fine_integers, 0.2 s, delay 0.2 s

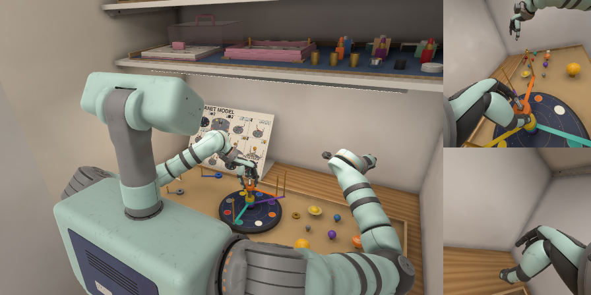R 670 -296 201, 52 6 -85, 71 -58 40, 35, tips 13 6 104, 13 71 105, 5 37 62. L 505 41 133, -29 -29 -91, -74 67 2, 17, tips 13 -19 104, 13 -59 105, 5 -38 52. Base. Camera -220 -345 737, 72 50 -48, 54 -84 -6
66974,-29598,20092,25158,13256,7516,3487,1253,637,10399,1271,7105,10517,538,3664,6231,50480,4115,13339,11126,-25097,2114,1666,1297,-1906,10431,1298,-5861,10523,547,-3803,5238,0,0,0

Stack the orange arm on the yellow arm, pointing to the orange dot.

66971,-29570,20103,25152,13256,7509,3510,1271,578,10419,1271,7185,10515,539,3664,6188,50459,4157,12293,11123,-25104,2122,156,1703,-5390,8930,1873,-2326,8831,547,-3805,5229,6,25,1
